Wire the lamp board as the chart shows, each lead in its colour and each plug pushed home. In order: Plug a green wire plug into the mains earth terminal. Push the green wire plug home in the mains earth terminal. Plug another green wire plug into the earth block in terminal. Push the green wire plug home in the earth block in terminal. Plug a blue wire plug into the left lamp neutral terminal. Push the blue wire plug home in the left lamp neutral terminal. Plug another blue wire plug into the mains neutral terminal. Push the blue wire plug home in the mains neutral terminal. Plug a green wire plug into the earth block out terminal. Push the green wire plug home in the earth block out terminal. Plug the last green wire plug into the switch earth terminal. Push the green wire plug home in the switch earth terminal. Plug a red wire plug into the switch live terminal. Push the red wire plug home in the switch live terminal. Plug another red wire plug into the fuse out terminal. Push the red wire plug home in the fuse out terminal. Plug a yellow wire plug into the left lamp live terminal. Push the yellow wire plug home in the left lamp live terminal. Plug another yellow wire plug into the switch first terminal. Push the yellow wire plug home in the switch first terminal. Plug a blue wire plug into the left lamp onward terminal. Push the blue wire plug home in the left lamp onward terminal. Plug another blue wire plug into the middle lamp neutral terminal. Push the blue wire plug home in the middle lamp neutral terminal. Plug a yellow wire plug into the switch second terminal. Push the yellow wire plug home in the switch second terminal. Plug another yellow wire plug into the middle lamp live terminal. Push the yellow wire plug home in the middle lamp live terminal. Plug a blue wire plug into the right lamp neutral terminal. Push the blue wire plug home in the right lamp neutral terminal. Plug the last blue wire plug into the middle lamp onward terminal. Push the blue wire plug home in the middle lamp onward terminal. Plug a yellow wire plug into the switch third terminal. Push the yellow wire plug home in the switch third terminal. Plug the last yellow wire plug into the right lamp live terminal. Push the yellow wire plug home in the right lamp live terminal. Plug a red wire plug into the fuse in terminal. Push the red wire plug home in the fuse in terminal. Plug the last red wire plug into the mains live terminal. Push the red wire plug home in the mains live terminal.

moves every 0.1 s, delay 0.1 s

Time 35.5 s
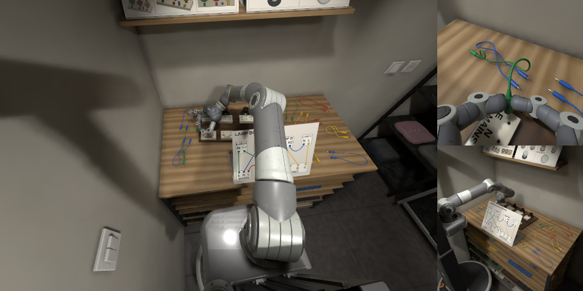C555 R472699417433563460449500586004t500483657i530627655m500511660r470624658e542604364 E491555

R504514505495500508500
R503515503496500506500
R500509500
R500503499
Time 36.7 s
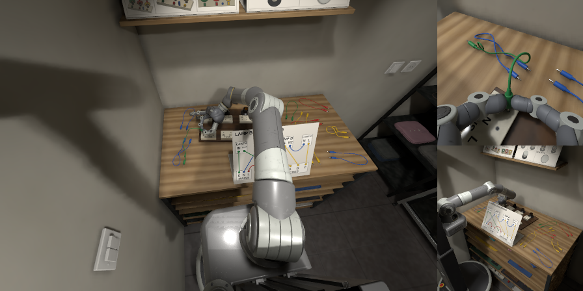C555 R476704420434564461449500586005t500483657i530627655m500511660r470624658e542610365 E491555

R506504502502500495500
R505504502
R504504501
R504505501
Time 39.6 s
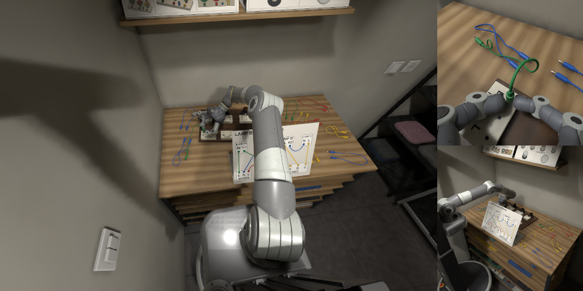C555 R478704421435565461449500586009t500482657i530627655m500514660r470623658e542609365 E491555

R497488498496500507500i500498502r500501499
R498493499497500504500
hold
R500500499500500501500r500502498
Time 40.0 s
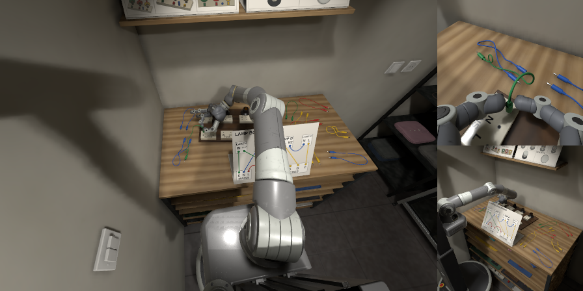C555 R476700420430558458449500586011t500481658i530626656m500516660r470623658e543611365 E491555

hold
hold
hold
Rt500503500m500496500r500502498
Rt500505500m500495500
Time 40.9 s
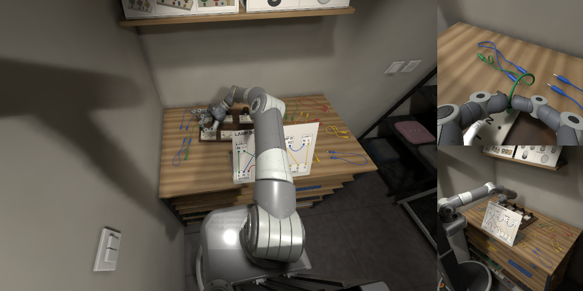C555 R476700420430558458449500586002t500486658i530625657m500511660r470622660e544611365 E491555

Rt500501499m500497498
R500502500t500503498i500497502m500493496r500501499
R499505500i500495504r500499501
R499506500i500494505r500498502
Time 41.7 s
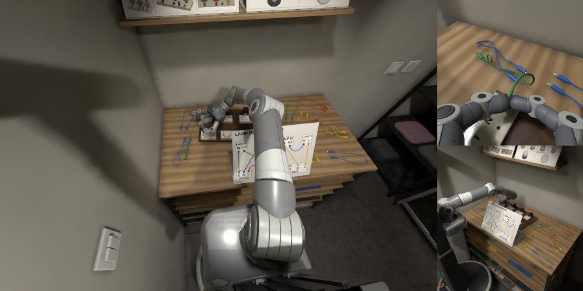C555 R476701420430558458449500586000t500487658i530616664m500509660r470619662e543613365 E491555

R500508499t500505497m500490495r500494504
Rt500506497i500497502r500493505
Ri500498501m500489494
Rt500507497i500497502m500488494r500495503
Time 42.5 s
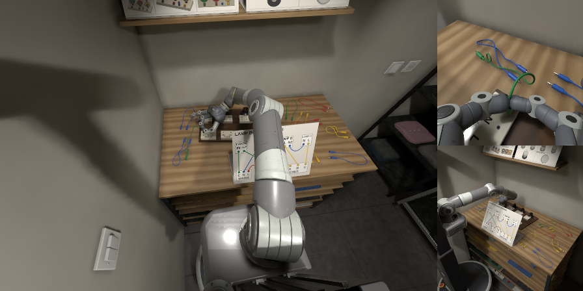C555 R476702420430558458449500586000t500487657i530609669m500509660r470608669e543613365 E491555

R507494503t500468517i500513490m500537517r500515489
R514488507t500462514i500513489m500539514r500513490
R520479511501500497500t500473507i500508493m500529508
R521472513503500494500t500485503r500504496
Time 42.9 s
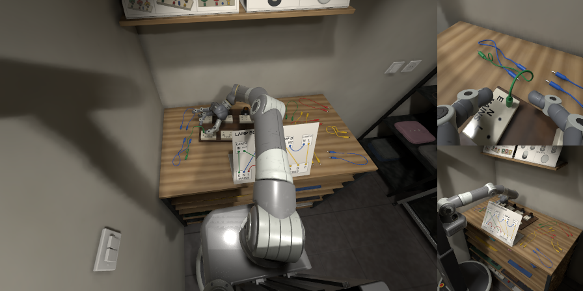C555 R482697423431559459449500586070t500453676i530623658m500546677r470623659e545610364 E491555

R521463513505500489500t500495500r500502498
R522457513507499483500t500499499m500502501
R517456510509498475500r500503497
R508459504510499469500
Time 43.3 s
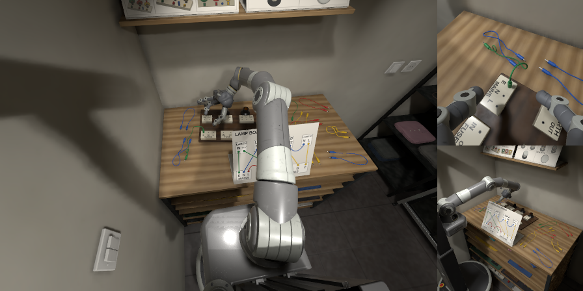C555 R491680429449579466449504586081t500447676i530624657m500551678r470622659e541590361 E491555

R497460495509504472500e470437474
R491461487507510478500
R487473480505517485500
R479488473503525491500
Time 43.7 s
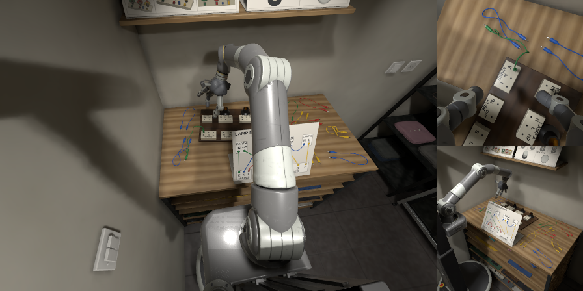C555 R490665426473594479462510592081t500447676i530624657m500551678r470622659e532570352 E491555

R475500468502531495500
R474504467502533495500
R475506469501534495500
R475506471501535495500
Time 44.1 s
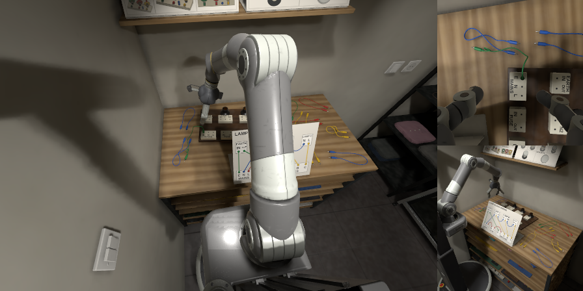C555 R479665412475597494509508599081t500447676i530624657m500551678r470622659e525551336 E491555

R476506473500535495500
R477507473499535495500
R477510473499535495500
R476513474498535494500
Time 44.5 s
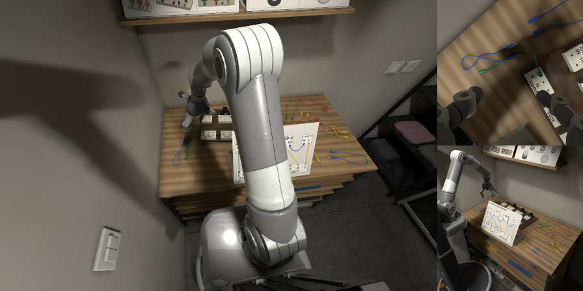C555 R469669400483598506560506580081t500447676i530624657m500551678r470622659e513543324 E491555

R477516475497535495500
R479520477497535496500
R482525479496535496500
R484530482496535497500
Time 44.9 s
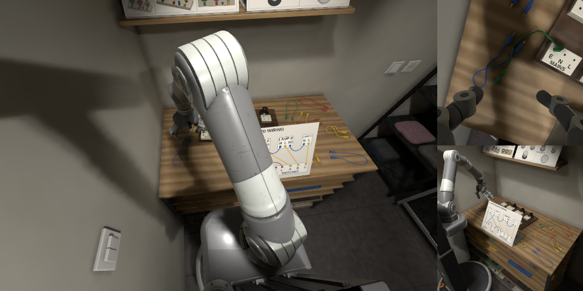C555 R460676389493600507593503537081t500447676i530624657m500551678r470622659e498543316 E491555

R486537486495535497500
R488544489495534498500
R491545492496528499500
R497540495498516500500
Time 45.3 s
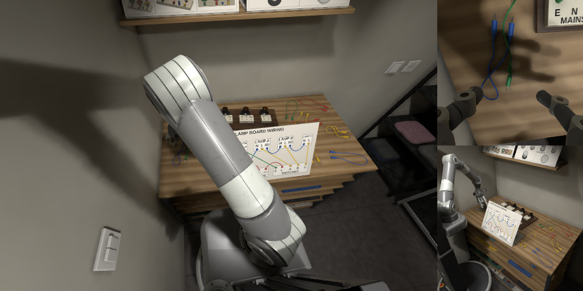C555 R454696383500600500598500480081t500447676i530624657m500551678r470622659e480557318 E491555

R500528497500507500500
R501513498
hold
hold
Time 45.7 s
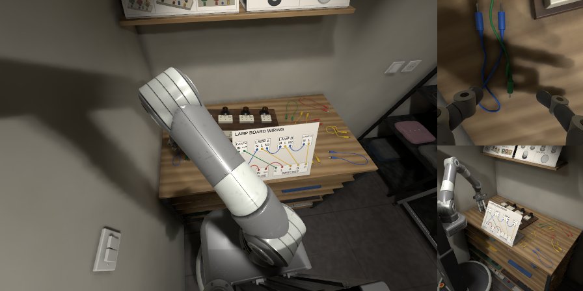C555 R454704382500600500596500474081t500447676i530624657m500551678r470622659e477561320 E491555

hold
R500511500t500507496m500493496r500503498
R500521500t500512489m500488489
R500526500t500512487m500488487
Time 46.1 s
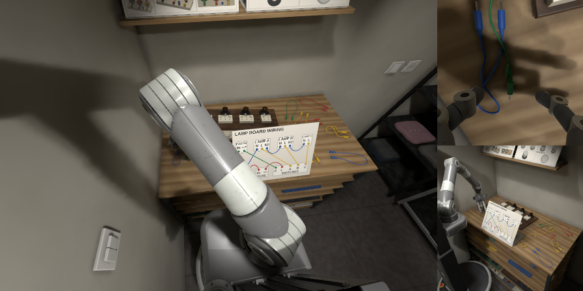C555 R454708382500600500597500474068t500453673i530624657m500544674r470623658e476564322 E491555

R501525499500500501500t500513485m500488486
R501521500t500510490m500489491
R501516501m500489495
R500509500t500504498m500491499
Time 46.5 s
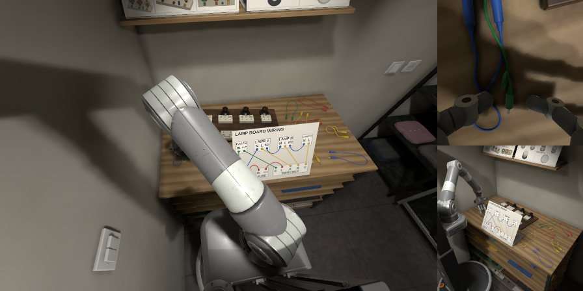C555 R454717382500600500597500474043t500465659i530624657m500531661r470624657e475569325 E491555

Rt500503500
Rt500503501m500495500
Rt500505502m500495500
Rt500506501
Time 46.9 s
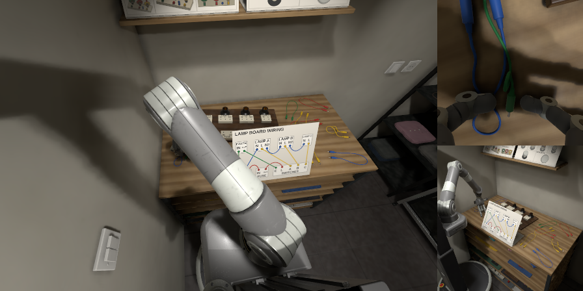C555 R454719382499600500597501474031t500469657i530624657m500523660r470625657e474570326 E491555

Rm500497500
Rt500504500
Rt500504500
Rt500504500
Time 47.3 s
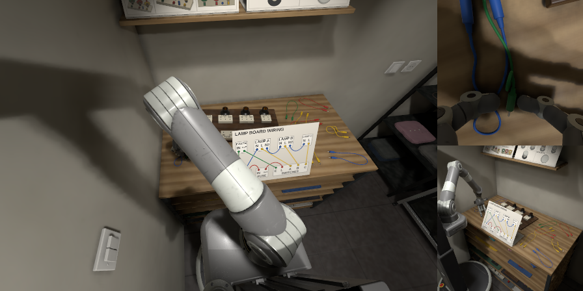C555 R454719382499600500597501474022t500475658i530624657m500520660r470625657e474570326 E491555

Rt500500499i500499501m500497499r500499501
Rt500502498i500495504m500493497r500495504
Rt500500499i500500501m500498499r500500501
Rt500502501i500501499m500502501r500501499
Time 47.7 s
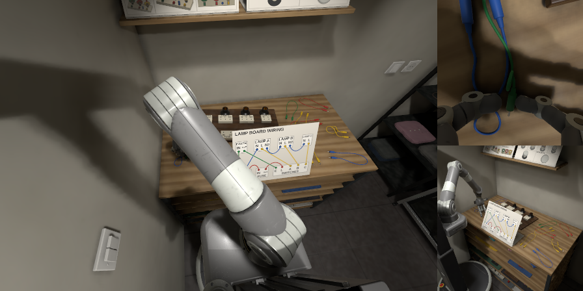C555 R454719382500600500597500474015t500477657i530622659m500515658r470622659e474570326 E491555

Rt500503501i500503498m500499501
Rt500505501m500496501
Rt500505500
Rt500505500m500495500
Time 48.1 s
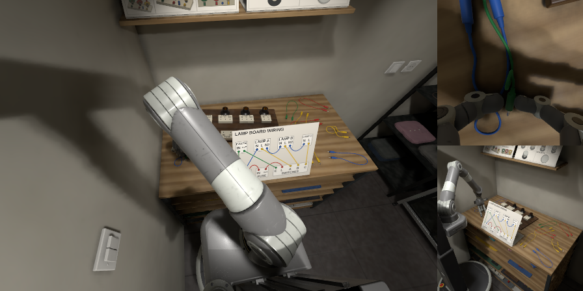C555 R454719382500600500597500474011t500480658i530625657m500515660r470624657e474570326 E491555

Rt500504500m500495500
Rt500504500m500495500
Rt500501499m500497498
R500501500t500507496i500497503m500488493r500495504
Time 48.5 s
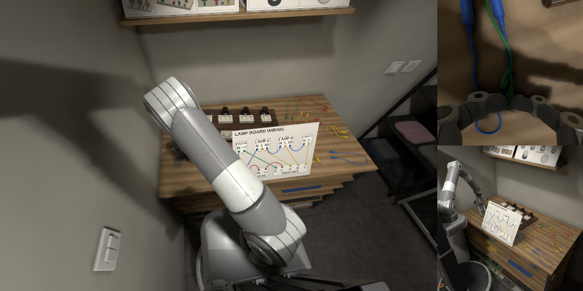C555 R454718382500600500597501474005t500483658i530625657m500511661r470624657e474570326 E491555

Rt500512493i500493506m500481488r500493506
Rt500513492i500491508m500479487r500492506
Ri500492506r500492506
Ri500492506r500492506
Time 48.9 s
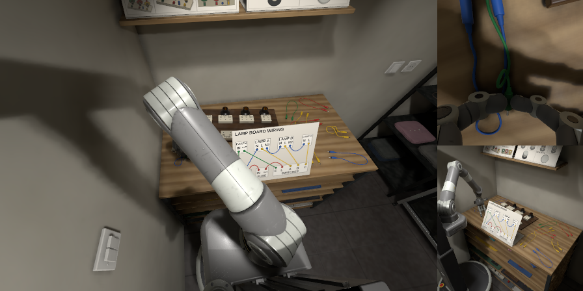C555 R454719382500600500597500474004t500484658i530617664m500511660r470616663e474571326 E491555

Rt500513492i500492506r500492505
Rt500514492r500492505
R499502500i500495503r500492505
Rr500492505
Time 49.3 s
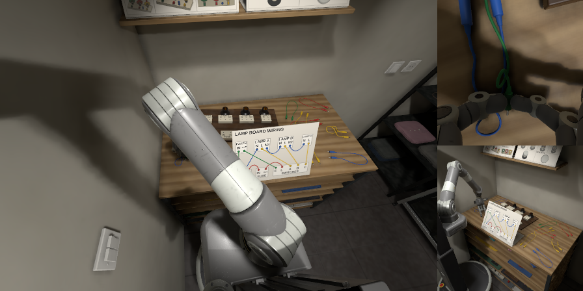C555 R454718382501600500597499474003t500484658i530612667m500511660r470611667e474571326 E491555

hold
Ri500492505m500478486r500492505
Ri500509493r500511492
Ri500511491
Ri500511491r500511492
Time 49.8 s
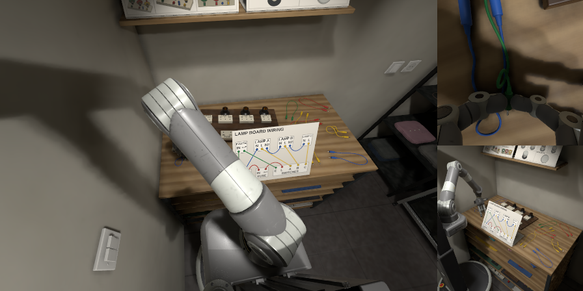C555 R454718382501600500597499474003t500484658i530612667m500511661r470610667e473571326 E491555

Ri500509492r500511491
Ri500503498
Ri500500501r500505496
Ri500499501r500501499
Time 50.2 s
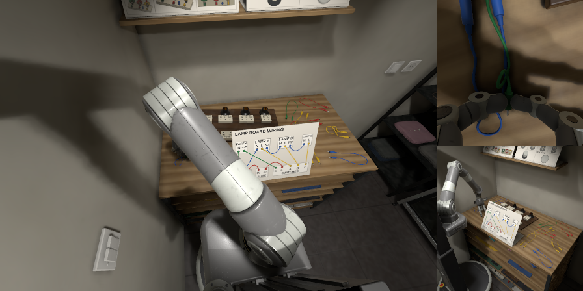C555 R454718382500600500597500474003t500484658i530624657m500511661r470625656e474571326 E491555

hold
hold
hold
R500491500t500508495m500486492
R500479502
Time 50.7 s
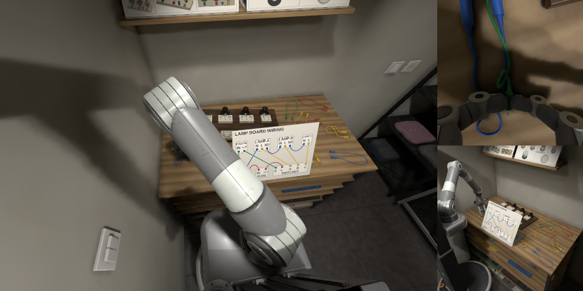C555 R454718382500600500597501474003t500484658i530623658m500511661r470626655e474570326 E491555

R502472506502500499500
R504471510505501498500
R506467516509501497500
R507461520512501496500m500488493
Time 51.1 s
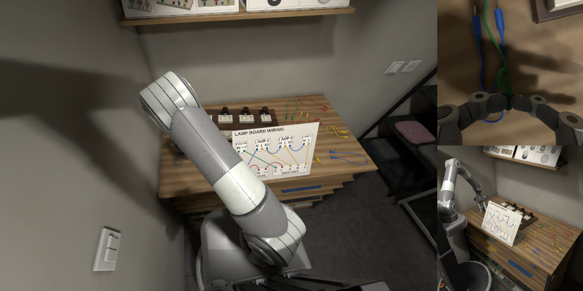C555 R455708385501600504596500473003t500484658i530623658m500510661r470626655e475564321 E491555

R509459525514502496500
R511462530516502495500
R513469537517502494500
R513475541518502494500
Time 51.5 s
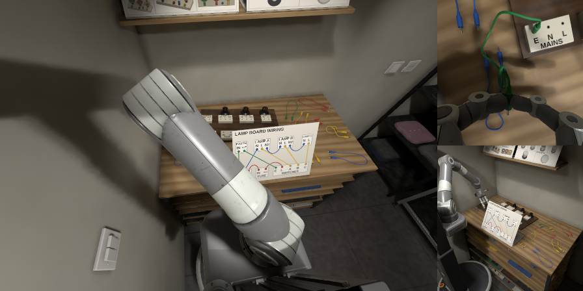C555 R460689398507596528596501471003t500484658i530623658m500511661r470626655e472556308 E491555

R515484544519502493500
R517492545519503493500
R517500546519503493500
R517504548519502493500
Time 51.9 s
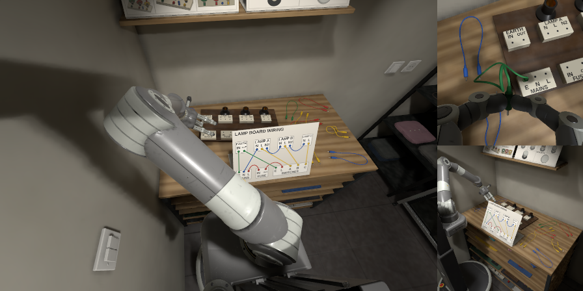C555 R467682418517584551595500467003t500484658i530623658m500511661r470626655e462567305 E491555

R517506548518502494500
R516508547517502494500
R517514545516501494500
R516521542514501495500
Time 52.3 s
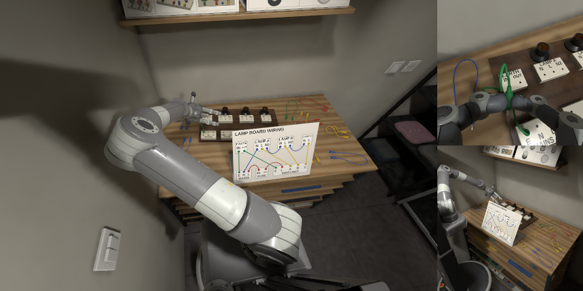C555 R473684437525569568594500465003t500484658i530623658m500511661r470626655e454583307 E491555

R513528532510501496500
R508532521506500498500
R504530510
R502525503
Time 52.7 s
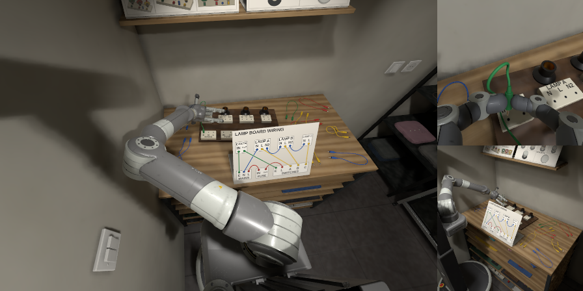C555 R478695452530557576593500464003t500484658i530623658m500511661r470626655e450608313 E491555

R501515500
hold
hold
hold
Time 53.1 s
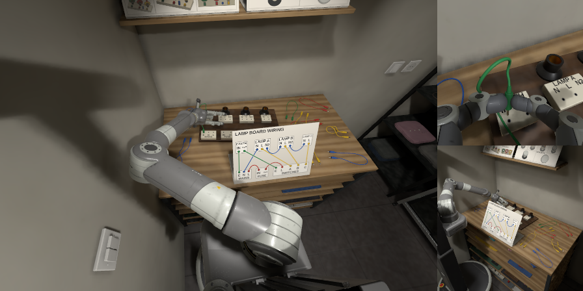C555 R479701453530557577593501464003t500484658i530623658m500511661r470626655e449614314 E491555

R500506496
R500510493501500499500
R501510496
R501507499
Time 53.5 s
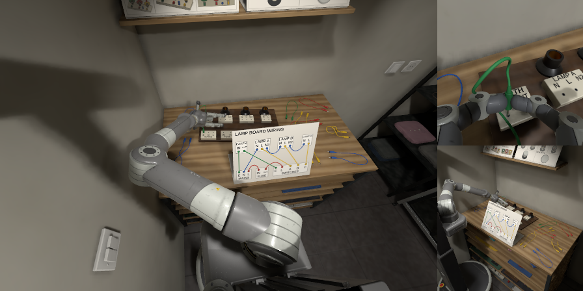C555 R479704451530556577593500464003t500484658i530623658m500511661r470626655e448616312 E491555

R501505499
R499505497
R498505495498500501500
R498505495496500502500
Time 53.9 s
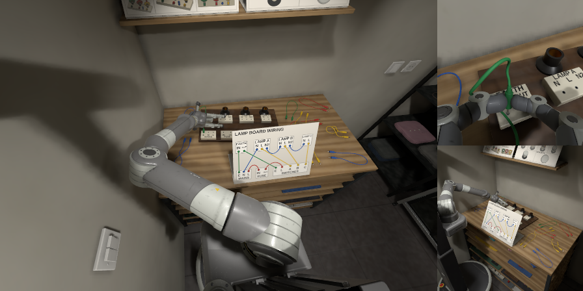C555 R479705451530557577593500463004t500484658i530623658m500511661r470626655e448618312 E491555

R499504495496500502500
R498503494496500502500
R498504494495500502500
R498503495495500502500
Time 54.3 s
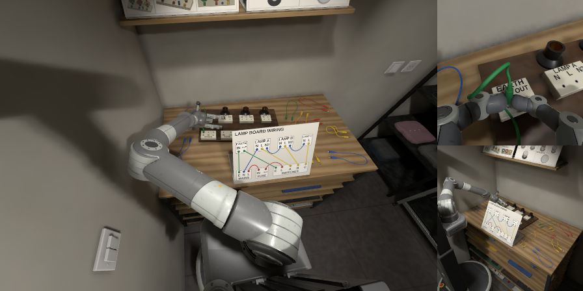C555 R478706448528563572593500463004t500484658i530623658m500511661r470626655e450610315 E491555

R499504496495500502500
R498504496495500502500
R498503497
R499503498
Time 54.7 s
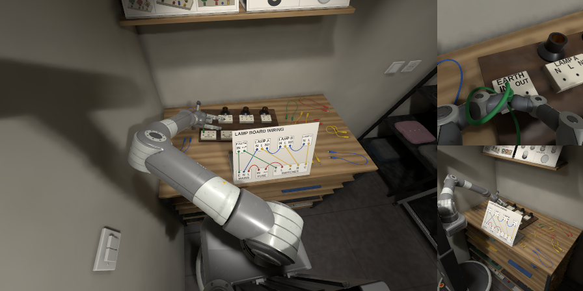C555 R477707447527568569593500463004t500484658i530623658m500511661r470626655e452605317 E491555

R499503497
R499504498
hold
hold
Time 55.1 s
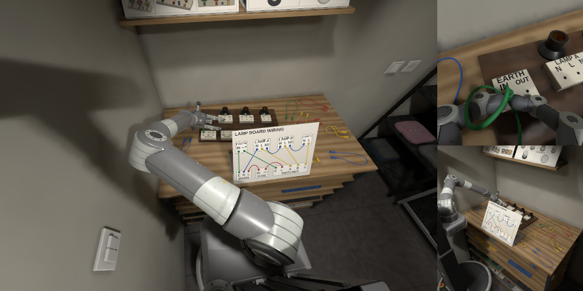C555 R477707446527568568593500463004t500484658i530623658m500511661r470626655e453605318 E491555

hold
Rt500498500i500501499m500506499r500498502
R500502499t500497499m500507498
Rt500497500m500508499r500497502
Ri500501499m500504500r500498502
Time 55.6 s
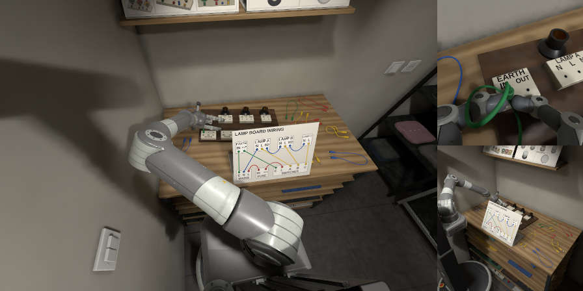C555 R477708446527568568593500463007t500483658i530624658m500514660r470625656e453605318 E491555

R501496501502500499500m500500501
R502488504506500498500
R502483504509499497500
R502483503509499496500m500499500r500500499
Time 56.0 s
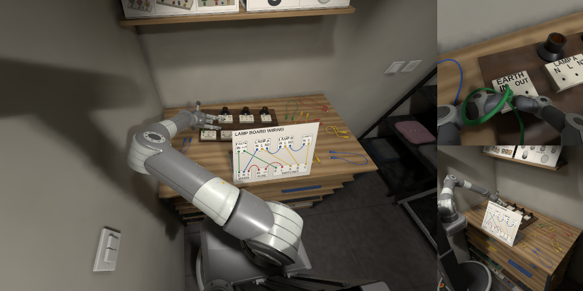C555 R478704447528564571593500463013t500481658i530625657m500517660r470624658e450607314 E491555

R502488502507500497500t500501500r500501499
hold
hold
hold
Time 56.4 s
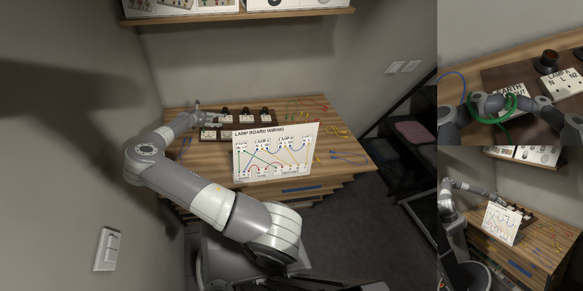C555 R478700448529558576593500464012t500481658i530625657m500516660r470625657e448611310 E491555

R500500500
hold
hold
Rt500505500m500495500
hold
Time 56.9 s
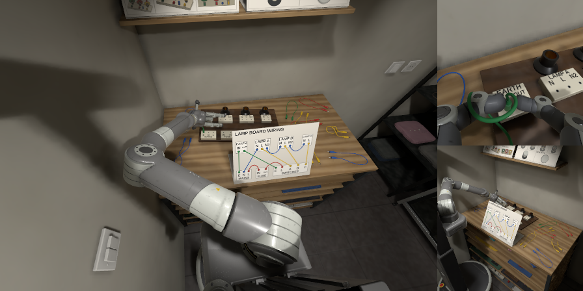C555 R478700448530557576593500464011t500482658i530625657m500516660r470625657e448612310 E491555

Rm500495500
Rt500504500m500495500
Rt500504500m500495500
Rt500499499m500499499
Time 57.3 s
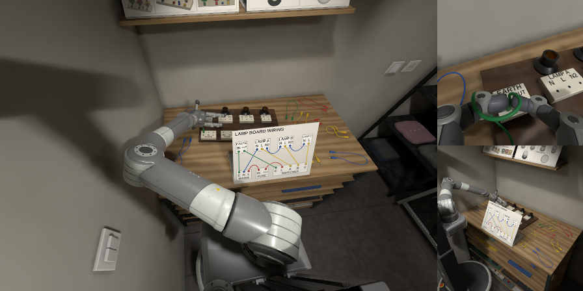C555 R478700448530557576593500464001t500486658i530625657m500511661r470625657e448612310 E491555

Rt500505497i500497503m500491495r500497503
Rt500510493i500493506m500483489r500493506
Rt500512493i500493506m500481488r500493506
Rt500509495i500492506m500486492r500492506
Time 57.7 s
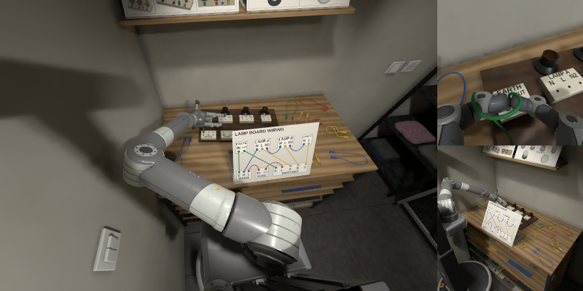C555 R478700448529557576593500464000t500486658i530621660m500510660r470621661e448612310 E491555

R500501500t500507496i500492506m500490494r500492506
R500503500i500492506r500492506
R500505500i500492505m500489494r500492505
R500507501t500509495i500492505m500487492r500492505
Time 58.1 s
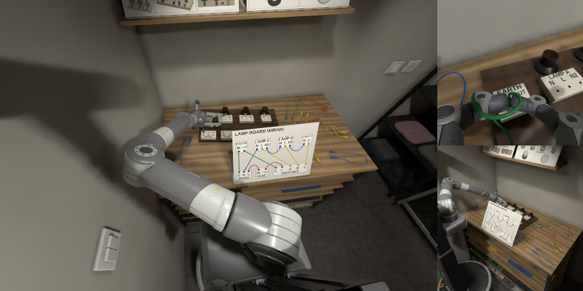C555 R478700448529557577593500464000t500486658i530612667m500510660r470612668e448612310 E491555

R501508501t500510494i500492505m500485490r500492505
R501509500t500511493i500492505m500483489r500492505
R500509500t500512493i500492504m500481488
R501508500t500513492m500479486
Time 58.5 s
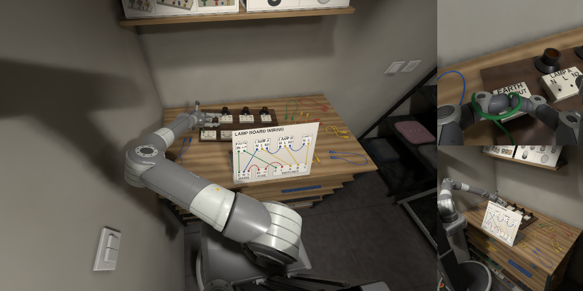C555 R478702448529557577593500464000t500486658i530602673m500510660r470602673e448613310 E491555

R501508500i500496502r500499500
Ri500496502
Rr500499500
Rr500497501
hold
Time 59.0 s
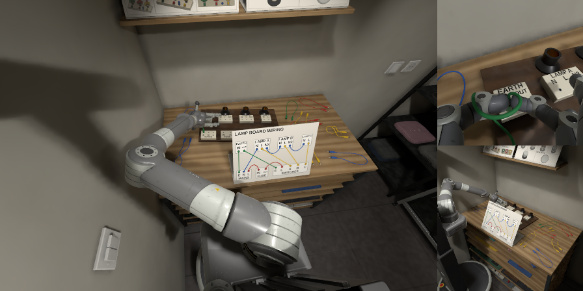C555 R477702449529557577593500464000t500486658i530595676m500510660r470598675e447614311 E491555

R499503496t500510494i500503499m500483489r500500499
R496493489t500496500i500514492m500500498r500513493
R492481481498501501500t500480505i500522487m500521505r500521488
R490471476496500502500m500531507r500520487
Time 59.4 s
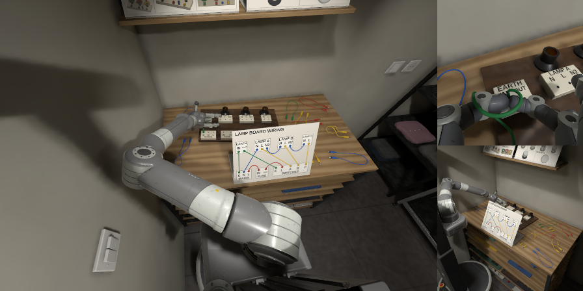C555 R477700445530558576593500464000t500486657i530602673m500508658r470604672e447612308 E491555

R491472476494500502500t500478506i500516489r500515489
R492474478493500502500t500485502i500511491r500506495
R493480483495501502500t500490501r500509492
Rr500505496
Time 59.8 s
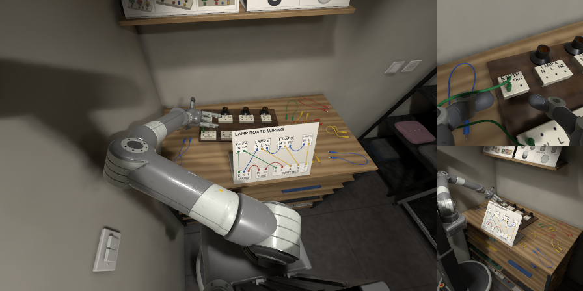C555 R473688435527565571593500464051t500463663i530622659m500538666r470621660e448594302 E491555

R499498499499500500500
hold
hold
hold
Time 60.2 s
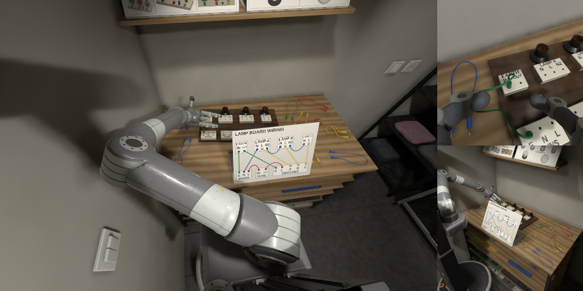C555 R472687434527566570593500464056t500459664i530625657m500538666r470624657e448590301 E491555

hold
hold
R500490499495500502500t500499503m500504506
R500480498490500504500t500491511m500512512
